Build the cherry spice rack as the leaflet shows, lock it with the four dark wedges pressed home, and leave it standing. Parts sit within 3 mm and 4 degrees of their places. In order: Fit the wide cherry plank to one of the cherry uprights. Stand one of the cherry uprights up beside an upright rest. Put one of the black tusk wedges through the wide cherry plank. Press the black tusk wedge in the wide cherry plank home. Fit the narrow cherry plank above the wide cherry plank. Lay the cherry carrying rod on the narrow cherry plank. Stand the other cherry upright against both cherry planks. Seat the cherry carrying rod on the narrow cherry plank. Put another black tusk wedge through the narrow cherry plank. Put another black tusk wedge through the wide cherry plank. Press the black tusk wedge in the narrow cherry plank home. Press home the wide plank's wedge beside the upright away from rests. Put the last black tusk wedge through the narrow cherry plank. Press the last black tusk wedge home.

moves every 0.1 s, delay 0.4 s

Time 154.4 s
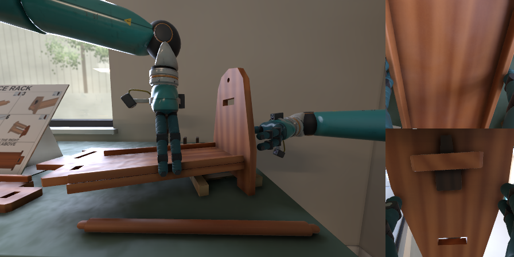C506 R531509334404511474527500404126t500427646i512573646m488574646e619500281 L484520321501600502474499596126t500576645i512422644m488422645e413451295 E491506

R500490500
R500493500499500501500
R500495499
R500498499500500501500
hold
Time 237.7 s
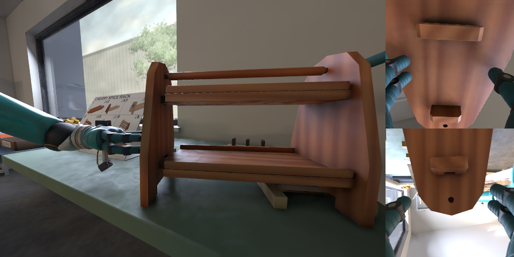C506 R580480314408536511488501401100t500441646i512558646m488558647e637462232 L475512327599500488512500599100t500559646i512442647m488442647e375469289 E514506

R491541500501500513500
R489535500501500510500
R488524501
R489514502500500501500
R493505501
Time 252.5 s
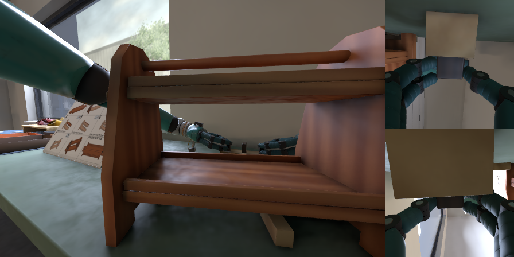C505 R557524347413526542457500410029t500477646i512524647m488524647e627487254 L531524360587526458543500590029t500523645i512476647m488477647e444482325 E514506

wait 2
L500498500
L500495500
L500491500
L500489500
R500498500 L499487500
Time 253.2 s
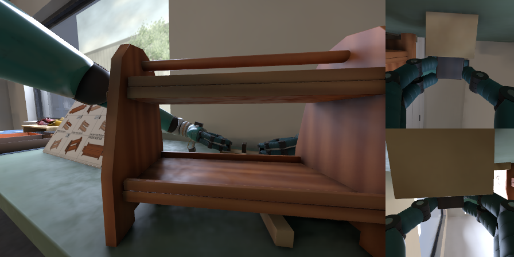C505 R557524347413526542457500410028t500477645i512523647m488523647e627487254 L531524360587526458543500590029t500523645i512477646m488477647e444482325 E514506

R500495500 L499485500
R501490500 L500484500
R501488499 L500484500
R500485500 L500487500
R499483501 L500489500e498490501
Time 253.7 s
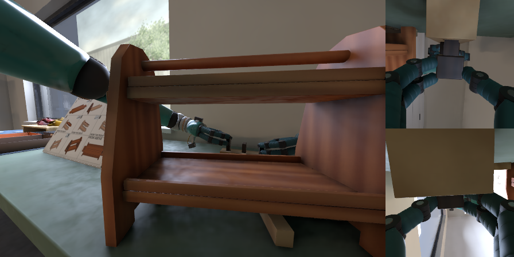C505 R557523347413526542457500410028t500478645i512523647m488523647e627487254 L531518360587526458543500590029t500523645i512477646m488477647e441478325 E514506

R500483501e502486500 L500493500
R500484499 L500497500
R500485500
R500492500
R501494500 L500500500
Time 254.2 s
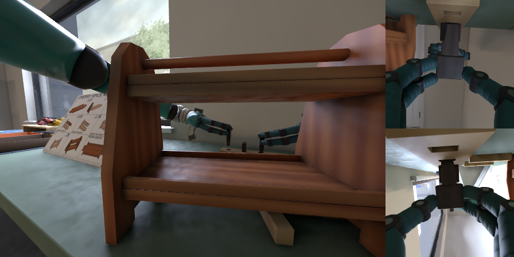C505 R557515347413526542457499410028t500478645i512523647m488523647e629481253 L531511360587526458543500590029t500523645i512477646m488477647e440472325 E514506

hold
hold
hold
R500499499 L500499499500499501500
R501497498 L499499499501498502500
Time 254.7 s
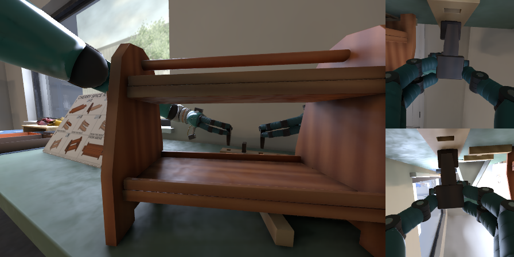C505 R557510347413526542457500410028t500478645i512523647m488523647e629478253 L531511360587526458543500590029t500523645i512477646m488477647e440472325 E514506

R503495496500499500500 L498498499502497503500
R505493494500498500500 L498497498502496504500
R506491492500498500500 L497496497502494505500
R506489490500498500500 L495496496502493506500
R507488489500498500500 L493494496502493506500
R509488489500498500500 L491495497502492506500
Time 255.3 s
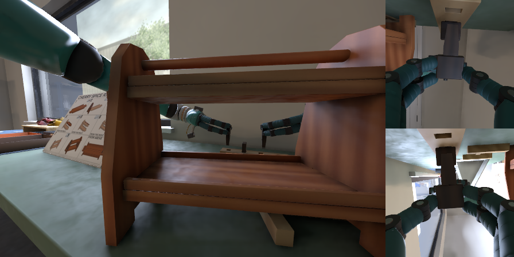C505 R558508345412526540458500409028t500478645i512523647m488523647e630477251 L530510359588530463539500592029t500523645i512477646m488477647e436468325 E514506

R509488489500497501500 L486495497502490505500
R509487489500497501500 L482495498501490503500
R509486489 L479495498500489502500
R510485488500498500500 L478496498500489501500
R509486488500497501500 L478497498500489501500
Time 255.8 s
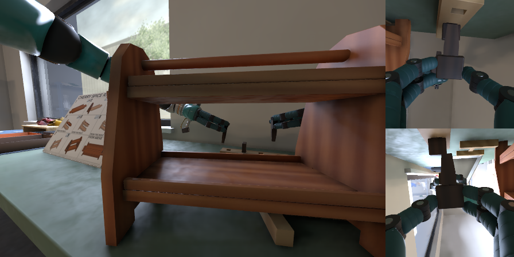C505 R563502339411525537462499408028t500478645i512523647m488523647e632473246 L526508358589541478524500597029t500523645i512477646m488478647e424458322 E514506

R509487489500497501500 L478498498500489501500
R509488489500497500500 L476497497500490501500
R509488488500497500500 L474497495500492500500
R509488488500498501500 L472499493500494499500
R508489489500498501500 L470501491500496499500
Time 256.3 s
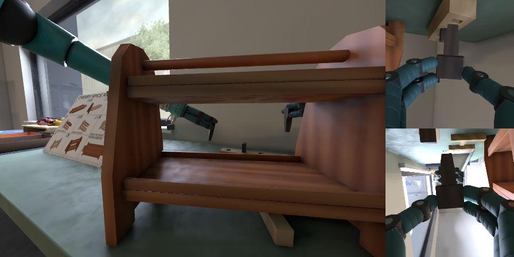C505 R567495333409525533465499406028t500478645i512523647m488523647e634469241 L514506358590543497504500600028t500523645i512477646m488478647e409452315 E514506

R507489488500497500500 L470501490500497499500
R506488486500497500500 L470501490500497499500
R504488486500497501500 L469502490500497498500
R503490485500497501500 L468502489500498498500
R502490485500497501500 L468502490500498498500
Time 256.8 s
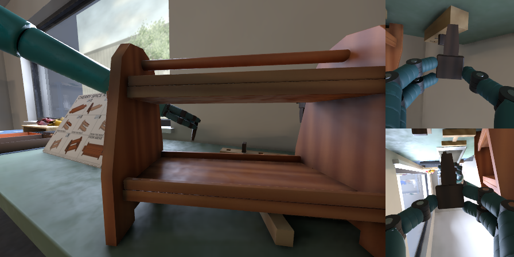C505 R572488327407524529470499405028t500478645i512523647m488523647e636466236 L499505354591542507492500600028t500523645i512477646m488478647e394451305 E514506

R502489484500497501500 L468502490500497498500
R502489485500497500500 L469501490500497498500
R502490485500497500500 L471501489
R501490485500497501500 L475501484500501498500
R501490484499497501500 L478501479500502498500
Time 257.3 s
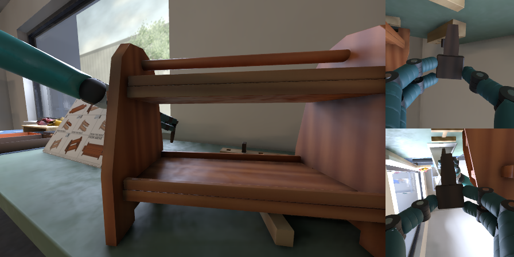C505 R573482318406523524475499403028t500478645i512523647m488523647e637462230 L482506349591539512487500599028t500523645i512477646m488478647e381453292 E514506

R502490484499497500500 L482501474501504497500
R502490484500497500500 L486501472501506497500
R500491484500497501500 L489501471500508497500
R498492484500497501500 L491501470499508497500e493503484
R495493484500497501500t500513496m500488496 L495501469499508496500
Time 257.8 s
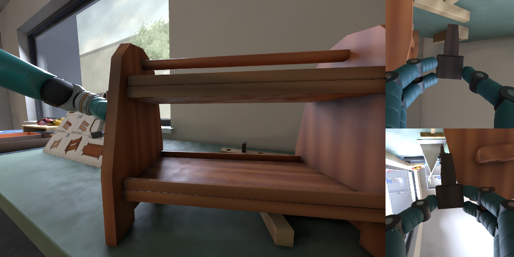C505 R574477310404523519480498402028t500478645i512523647m488523647e637459224 L468506339593535511488500599028t500523645i512477646m488478647e374453279 E514506

R493495485500497500500 L500499468500508495500
R491497486500497500500 L501500468500508495500
R489499488500498501500 L501500469499508496500
R488500490500498501500 L504500474499506497500
R488501492 L507500480499505497500
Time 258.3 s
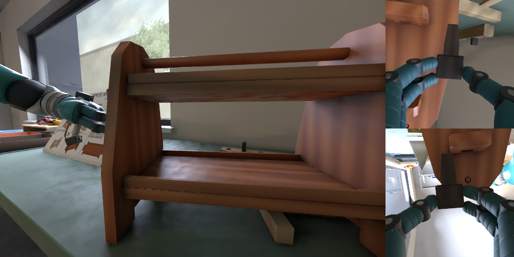C505 R572472301403522514485498401028t500477645i512523647m488523646e637455218 L465506322596528498502500600028t500523645i512477646m488478647e370453271 E514506

R489501496 L511501487
R491501499 L512501492500502499500
R493501501 L510501496
R495501501 L508501498
hold
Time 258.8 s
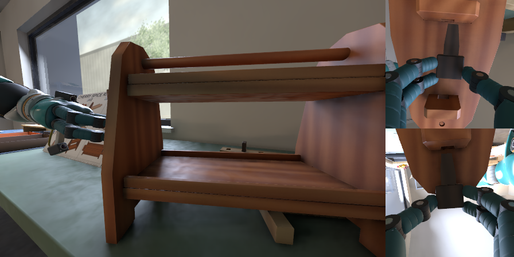C505 R566472296403521512488498401028t500477646i512523647m488523646e637454216 L468506309597522488512501599028t500523645i512477646m488478647e370453269 E514506

R499500500
hold
hold
hold
hold
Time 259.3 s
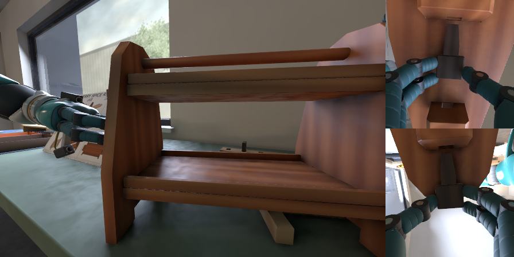C505 R564472296403521512488498401028t500477646i512523647m488523646e637454217 L471506308597522487513501599028t500523645i512477646m488478647e370453271 E514506

R500502500 L502501501499500500500
R499503500499500500500 L504502501498500500500
R498504500 L503503501
R498503501 L501503500
R499503501500500501500 L501503500500500499500
R500503500 L501504500
R500504500 L501504500
R500505500 L501504499
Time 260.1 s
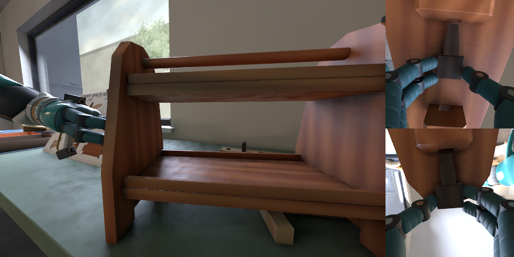C505 R563474297403521511488497401028t500477646i512523647m488523646e637455217 L472507308597521487513503599028t500523645i512477646m488478646e371453272 E514506

R500505500 L501505499
R499505500 L501506500
R499504500500500501500 L501505500500500499500
R500503500 L501504500
hold
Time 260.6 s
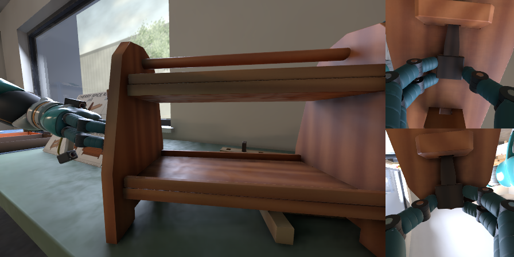C505 R563476296403520511488497401028t500477646i512523647m488523646e637456218 L472509308597521487513503599028t500523645i512477646m488478646e371454274 E514506

L501501500
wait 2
R499503501501500500500 L502502500499499501500
R499505501 L502503500
R500506500 L502505500
R499507500500501500500 L502506500500500501500
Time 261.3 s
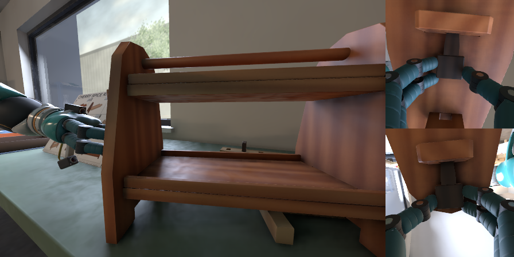C505 R563477296402519511488497401028t500477646i512523647m488523646e637456218 L472511308597520486513503599028t500523645i512477646m488478646e372454276 E514506

R499506500e499497501 L502505500
R499504500 L503504500
Ri500489497m500490498
hold
hold
